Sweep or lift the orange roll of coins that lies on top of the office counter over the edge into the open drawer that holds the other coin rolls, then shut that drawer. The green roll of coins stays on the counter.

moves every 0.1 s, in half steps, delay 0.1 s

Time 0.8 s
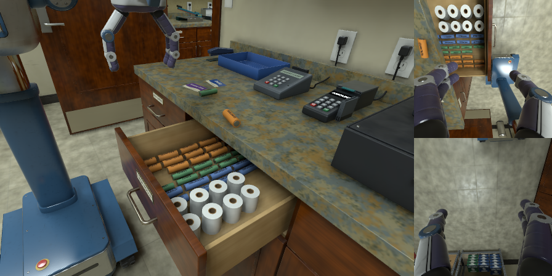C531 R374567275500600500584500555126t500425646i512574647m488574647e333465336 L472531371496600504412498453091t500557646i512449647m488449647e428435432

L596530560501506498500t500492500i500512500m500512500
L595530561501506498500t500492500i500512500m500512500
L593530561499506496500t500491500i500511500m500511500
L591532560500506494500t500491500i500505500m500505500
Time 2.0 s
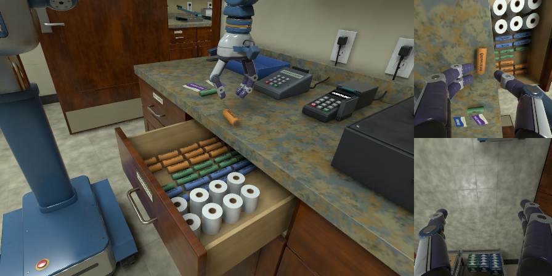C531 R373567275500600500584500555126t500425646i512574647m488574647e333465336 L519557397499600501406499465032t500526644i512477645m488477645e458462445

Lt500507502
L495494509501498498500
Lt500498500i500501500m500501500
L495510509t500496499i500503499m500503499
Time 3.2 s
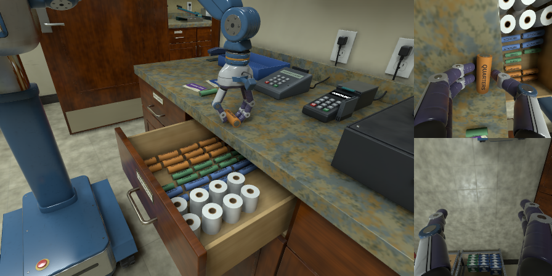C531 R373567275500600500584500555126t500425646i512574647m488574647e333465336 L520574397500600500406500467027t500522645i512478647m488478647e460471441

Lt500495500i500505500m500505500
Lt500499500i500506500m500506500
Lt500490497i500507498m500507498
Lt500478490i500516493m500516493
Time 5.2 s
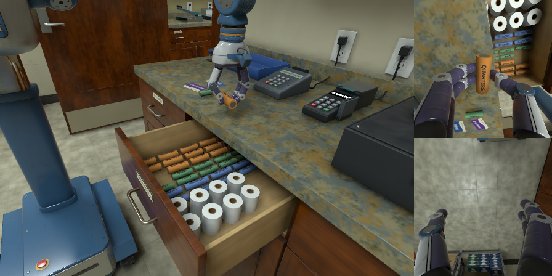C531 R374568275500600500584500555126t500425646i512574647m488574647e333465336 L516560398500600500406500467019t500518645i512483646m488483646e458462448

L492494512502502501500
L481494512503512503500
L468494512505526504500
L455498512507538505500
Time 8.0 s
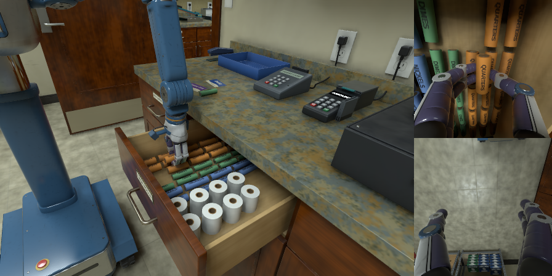C531 R373567275500600500584500555126t500425646i512574647m488574647e333465336 L477615405492599512446486583019t500518645i512482646m488482647e459482428

hold
hold
hold
Lt500484493i500513495m500513495
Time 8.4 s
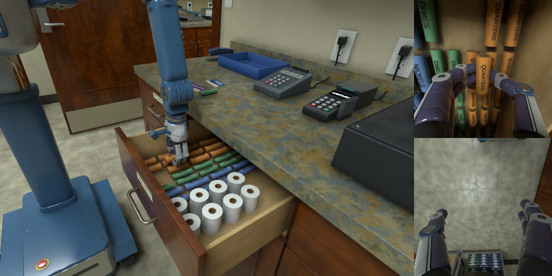C531 R373567275500600500584500555126t500425646i512574647m488574647e333465336 L477615405492599512446486583019t500518645i512482646m488482647e459481428

Lt500501500i500501500m500501500
Lt500502500i500498500m500498500
Lt500504500i500496500m500496500
Lt500506500i500493500m500493500
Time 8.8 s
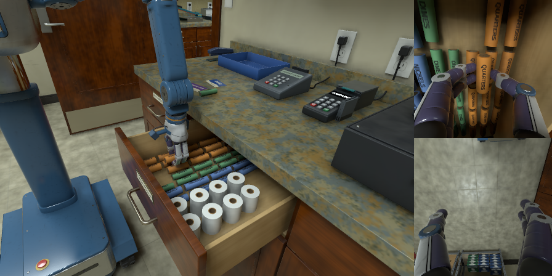C531 R373567275500600500584500555126t500425646i512574647m488574647e333465336 L477614405492599512446486583023t500521645i512481647m488481647e459481428

Lt500505500i500494500m500494500
Lm500496500
hold
L500486506
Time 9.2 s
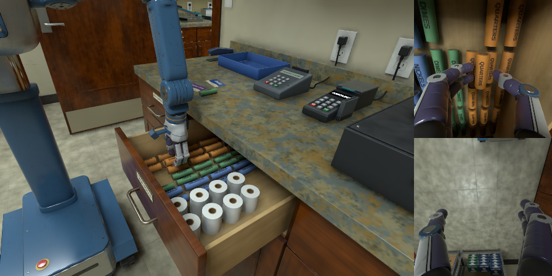C531 R373567275500600500584500555126t500425646i512574647m488574647e333465336 L477614405492599512446486583034t500526645i512475647m488475647e459481428

L501468503502500501500
L505442498504500501500
L509416493508500503500
L509402482510500501500
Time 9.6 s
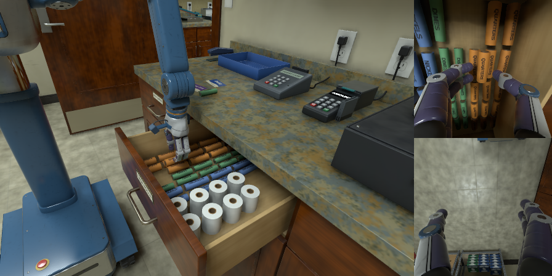C531 R374567275500600500584500555126t500425646i512574647m488574647e333465336 L478607403491599513446484583034t500526645i512475647m488475647e459478429

L503404467508500501500
L495410454509500499500
L483424445507498498500
L470440434503498497500
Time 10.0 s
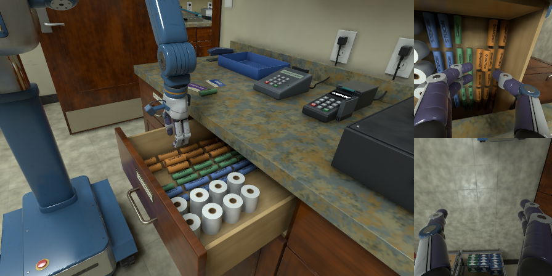C531 R373567275500600500584500555126t500425646i512574647m488574647e333465336 L479588395491598518446480582034t500526645i512475647m488474647e454466428

L458456428501498496500
L450472421501500496500
L445486417499500496500
L442498412496500492500
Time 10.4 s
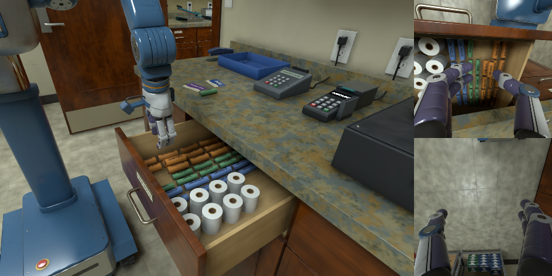C531 R373567275500600500584500555126t500425646i512574647m488574647e333465336 L470580378494598520445480581034t500526645i512475647m488474647e442460416

L445508410493500491500
L449522412493502491500
L456534416491504490500
L466552435490504492500
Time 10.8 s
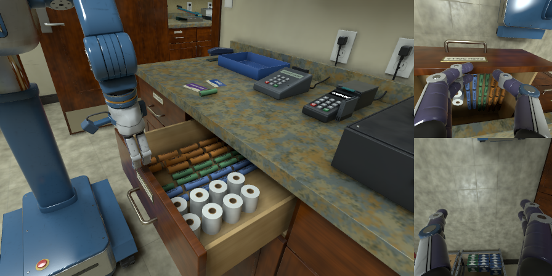C531 R373567275500600500584500555126t500425646i512574647m488574647e333465336 L460583360501599517445486582034t500526645i512475647m488474647e428462400

L481566457492502493500
L497570478496500494500
L510564491498500495500
L513544500498500495500
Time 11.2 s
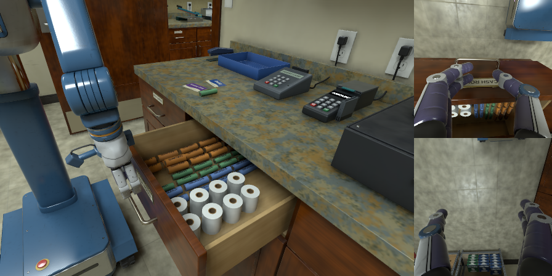C531 R373567275500600500584500555126t500425646i512574647m488574647e333465336 L457596351506599514445491583034t500526645i512475647m488474647e424473392

L505520504
hold
hold
L499496504
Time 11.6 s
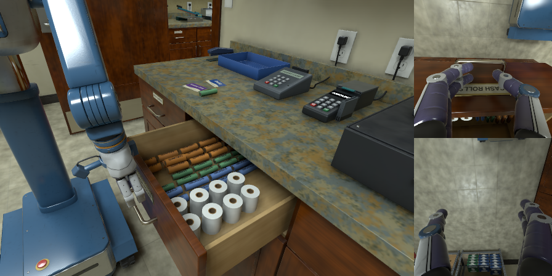C531 R373567275500600500584500555126t500425646i512574647m488574647e333465336 L458600350507599513445493583034t500526645i512475647m488474647e425479391

L506498508503500499500
L520500516506500496500
L536500525512500491500
L549498536514500490500
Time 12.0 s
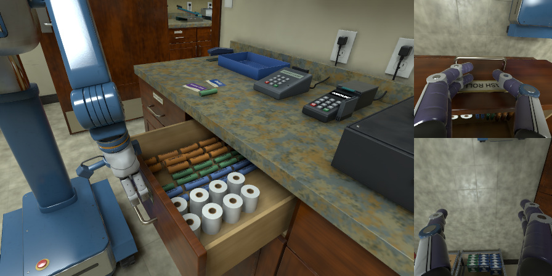C531 R373567275500600500584500555126t500425646i512574647m488574647e333465336 L461600352509598516445491583034t500526645i512475647m488474647e426479391

L564496548515498488500
L575496557514498486500
L582496561516498485500
L583496564517500483500
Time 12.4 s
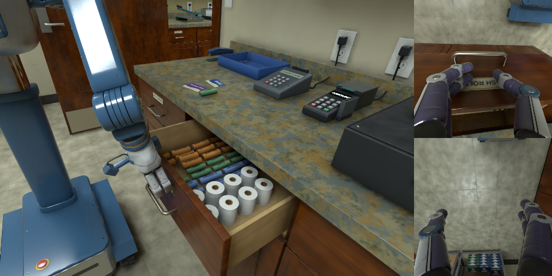C531 R373568275500600500584500555126t500425646i512574647m488574647e333465336 L474600360516595526444487582034t500526645i512475647m488474647e431482394

L582496563517500483500m500501500
L580498560515500482500
L582498563513500481500
L580496562510502483500
